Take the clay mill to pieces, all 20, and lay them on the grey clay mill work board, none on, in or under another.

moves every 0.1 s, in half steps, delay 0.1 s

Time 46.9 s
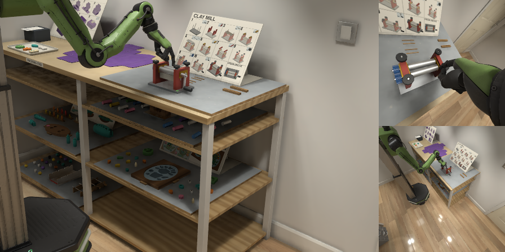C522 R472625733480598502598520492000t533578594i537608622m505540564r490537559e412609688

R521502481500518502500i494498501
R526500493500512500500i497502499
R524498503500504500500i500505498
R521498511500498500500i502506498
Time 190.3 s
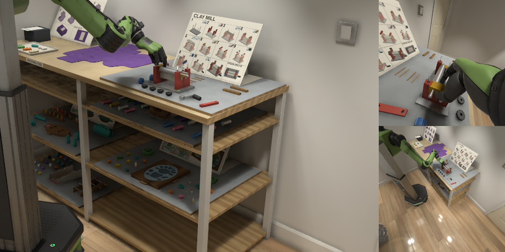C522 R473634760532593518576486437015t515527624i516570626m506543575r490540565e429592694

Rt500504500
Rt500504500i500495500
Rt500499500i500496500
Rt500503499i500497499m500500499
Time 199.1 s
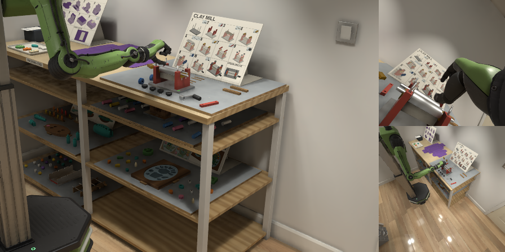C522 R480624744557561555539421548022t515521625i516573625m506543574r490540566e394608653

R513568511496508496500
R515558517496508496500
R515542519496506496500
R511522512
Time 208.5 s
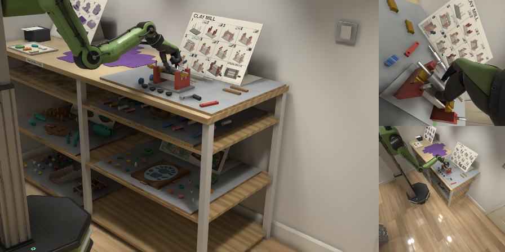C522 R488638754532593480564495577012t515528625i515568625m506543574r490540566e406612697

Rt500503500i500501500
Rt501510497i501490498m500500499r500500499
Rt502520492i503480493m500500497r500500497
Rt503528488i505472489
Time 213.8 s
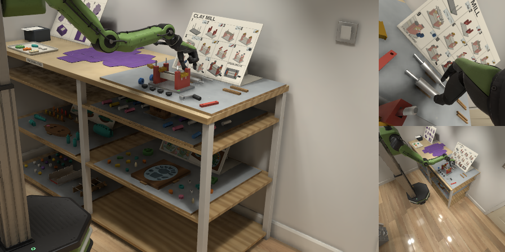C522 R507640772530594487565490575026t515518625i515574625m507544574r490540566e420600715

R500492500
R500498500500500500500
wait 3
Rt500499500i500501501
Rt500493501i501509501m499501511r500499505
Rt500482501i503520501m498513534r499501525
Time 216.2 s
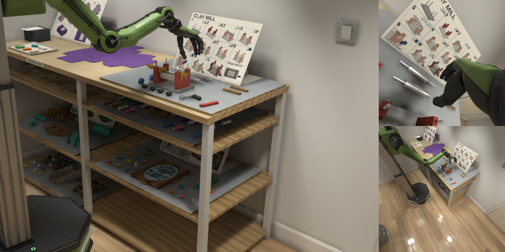C522 R506623764524596488578488562052t515514625i521580626m504583626r488584622e422599711

R489498394523558513500t500502500i500494500m500495500r500495500
R489498394521560513500t500502500m500494500r500495500
R489498394519560511500t501507498i500494499m500497499r500497500
R487498394516562509500t500501500i500499500m500497500
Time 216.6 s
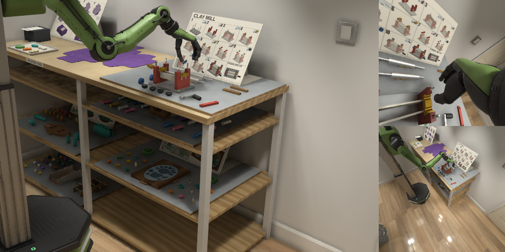C522 R503622742511599497597490522038t515520625i521572626m504574626r488575622e422603695

R487500394514562507500t500500501
R487498394514562503500t500498500m500499500
R485498397512562501500
R485498397510562500500
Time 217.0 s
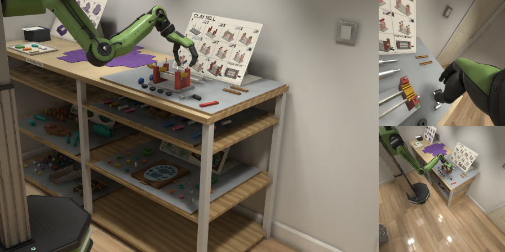C522 R500622721508600505597493477035t515522624i521572626m504572625r488573622e421603678

R485498399508564496500
R485498399508564494500
R483498403506564492500
R484498405504562490500
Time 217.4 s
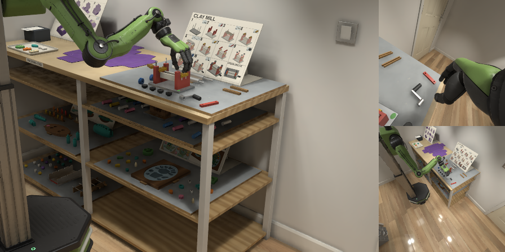C522 R497621700514599506576493436035t515522624i521572626m504572625r488573622e421599664

R484498409501560488500
R486498421501554488500
R489500438500542490500
R494500464500526494500
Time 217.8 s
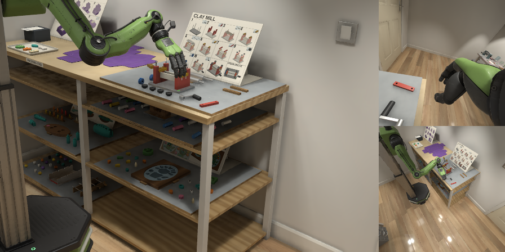C522 R494621683525597500543489411035t515522624i521572626m504572625r488573622e420594654

R497500486
hold
hold
R500498500
B499500506
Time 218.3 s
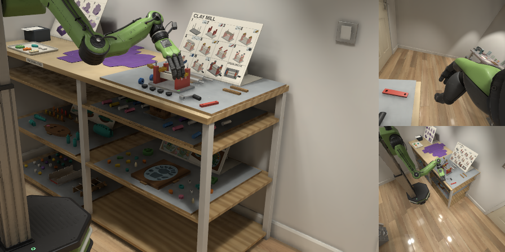C522 R493621680526596498536488408035t515522624i521572626m504572625r488573622e420593652

B496500518
B493500533
R498498502 B491500546
R498498502 B489499557
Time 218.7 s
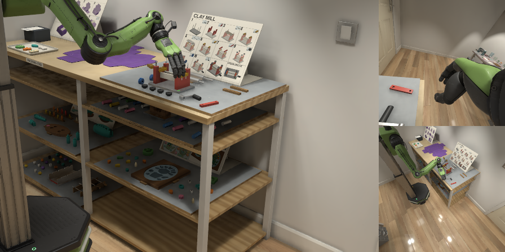C522 R494621686526597499541488409035t515522624i521572626m504572625r488573622e422593655

B487499567
R500500502 B486499573
R498500502500498500500 B485499576
B484499577
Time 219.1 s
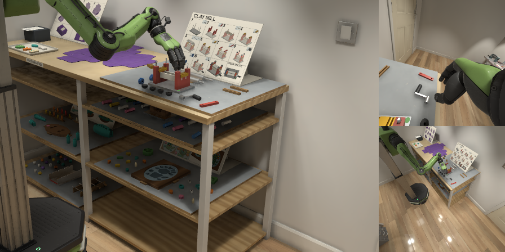C522 R492621714526597504557489419035t515522624i521572626m504572625r488573622e427593670

B485499576
B486499571
B487499563
R502500500 B489499553
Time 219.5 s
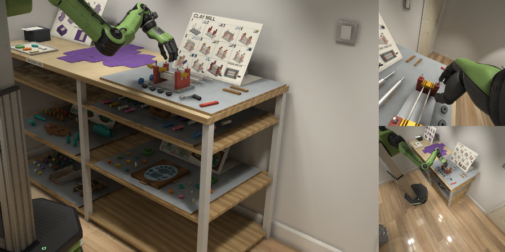C522 R482621745524597510574489434035t515522624i521572626m504572625r488573622e429593688

B492499542
B495500528
R500500500 B497500513
R502500498500502500500
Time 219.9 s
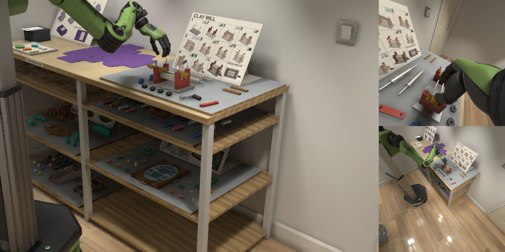C522 R474621761523596513582488444035t515522624i521572626m504572625r488573622e429593698

hold
R500500500
hold
hold
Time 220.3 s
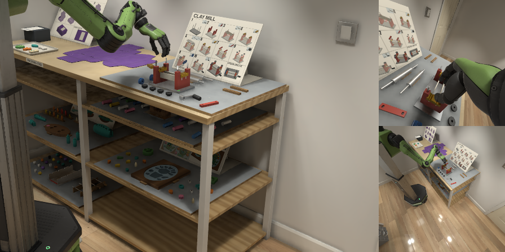C522 R474621762523596513582488443035t515522624i521572626m504572625r488573622e429593698

hold
R500522498498506506500
R500544498497510512500
R500560500495512516500
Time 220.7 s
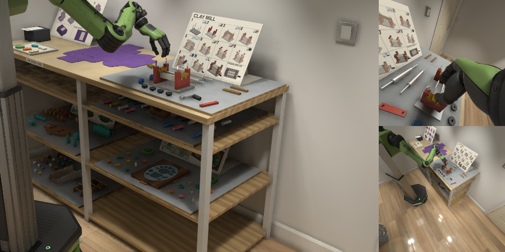C522 R474622761522597512581489442035t515522624i521572626m504572625r488573622e428594699

R502562500495510516500
R502556500495506512500
R500542500496502508500
R498524500
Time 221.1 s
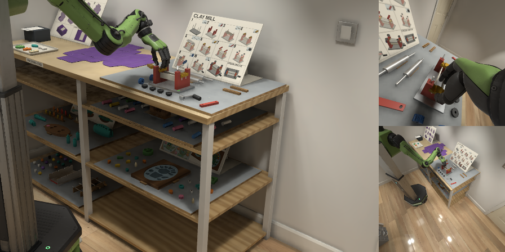C522 R474635761512599507577495437035t515522624i521572626m504572625r488573622e424597704

hold
R500500500
R500498500500502500500
hold
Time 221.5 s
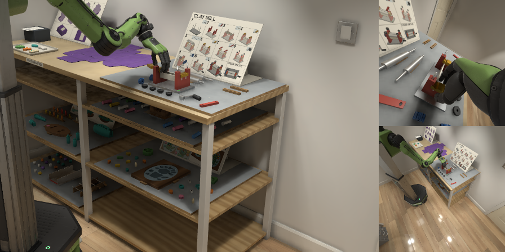C522 R474638761510599507577497437035t515522624i521572626m504572625r488573622e423598705

R500500500500500500500
Rt500503501i500495500m500496500r500496500
Rt500511501i500489500m500489500r500488500
Ri500494500
Rt500506500i500494500m500495500r500494500
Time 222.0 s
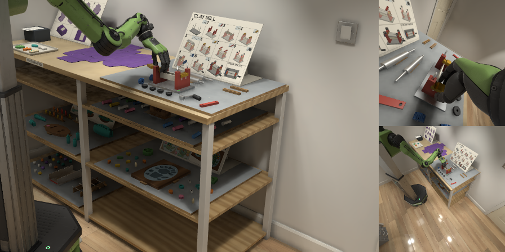C522 R474638761510599507577497436026t515525625i521567626m504567625r488568622e423598705

Rt500503499i500496499
Rt501510497i500493498m500498499r500498499
Rt501516495i500491497m500496498r500497499
Rt501519494i499490497m500495498
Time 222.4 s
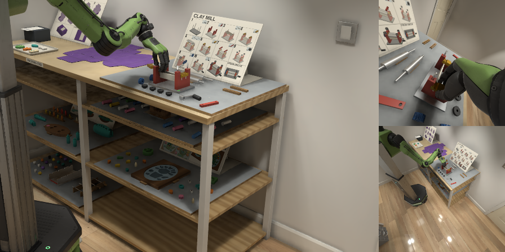C522 R474638761510599507577497436018t515529625i521562626m504563626r487563622e423598705

R498496500i499489497m500494498
R498482500500498496500
R498464500502496494500i500488496
R498450500504494490500
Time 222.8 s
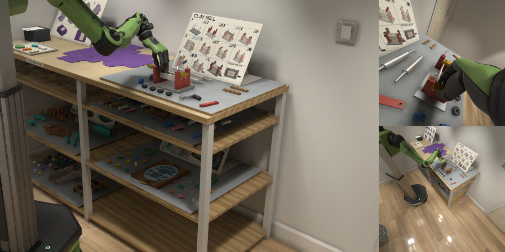C522 R474637761511599507577496437017t515531624i521563626m503562625r487562622e424598704

R496442502503490488500
R489444517505476488500
R480458535508462490500
R469490558504452500500
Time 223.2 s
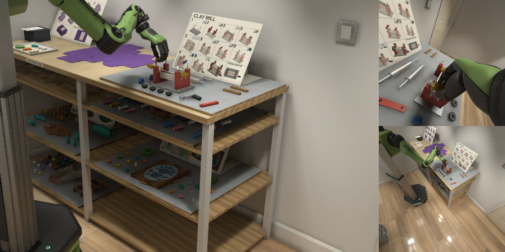C522 R473626763518598511583491444017t515530625i521562626m503562625r487562622e427595700

R464518578498446508500
R460534590497442512500
R458538594496442510500
R456538594496442508500
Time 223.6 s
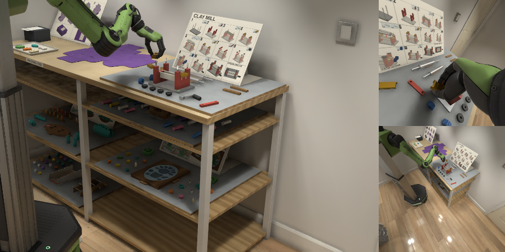C522 R466627777509598517598495479017t515530625i521562626m503562625r487562622e423599703

R456538594496444504500
R454538594498444502500
R454538594498446500500
R454538594498448498500
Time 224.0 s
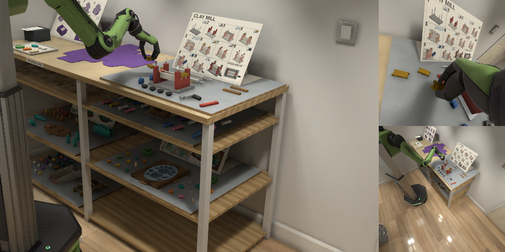C522 R457635797499599515598498520017t515530625i521562626m503562625r487562622e414605714

R456540590498450496500
R463550572498460496500
R472558551500470496500
R485554527500482498500
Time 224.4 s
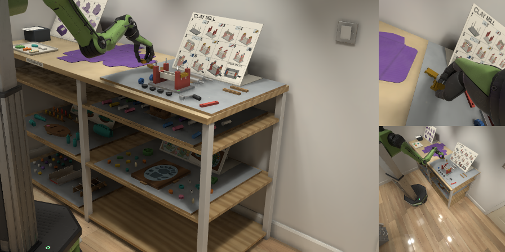C522 R448644814496599511585497552017t515530625i521562626m503562625r487562622e405607726

R494540508
R498522500
hold
hold
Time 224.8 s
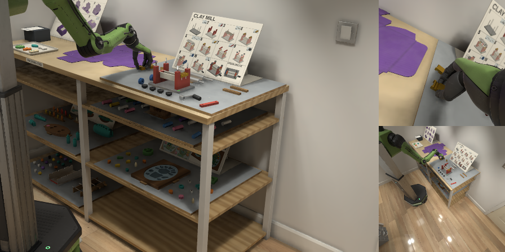C522 R447653818496599511581497559017t515530625i521562626m503562625r487562622e402608728

hold
hold
Rt500514496i499492498m501496499
Rt500505499i500497499m500499499r500499500
Rt500499500i500501500m500501500r500501500
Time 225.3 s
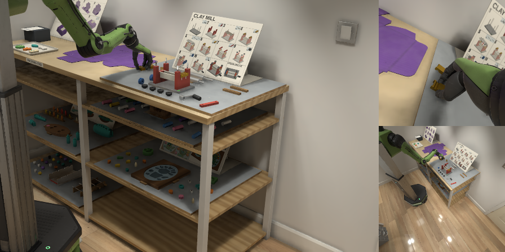C522 R446653818496599511581497559017t515530625i521562626m504562625r487562622e402608728

Rt500498500i500502500m500502500r500502500
Rt500497500i500503500m500503500r500504500
Rt500496500i500504500m500504500r500505500
Rt500494500i500508500m500508500r500509500
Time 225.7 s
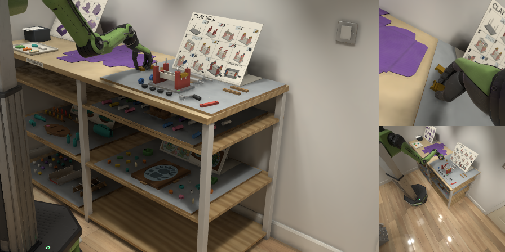C522 R446653818496599511581497559023t515527625i521565626m504565625r487565622e402608728

Rr500507500
Ri500504500
R500500500
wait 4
R500496500
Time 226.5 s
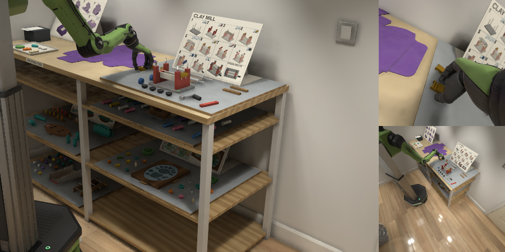C522 R446653818496599511581497559035t515522625i521572626m504572625r487573622e403608728

R500478500
R500454500500500498500
R498426500498502496500
R502408496496504496500
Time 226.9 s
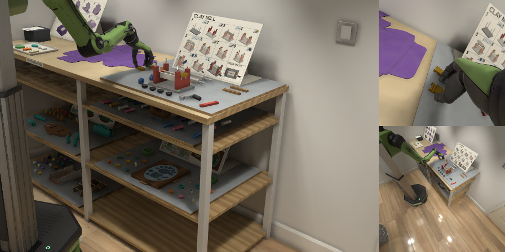C522 R447648818497599511581496558035t515521625i521572626m504572625r487573622e403607728

R515406477492512498500
R532422454486520499500
R547450434480528503500
R558472421476536505500
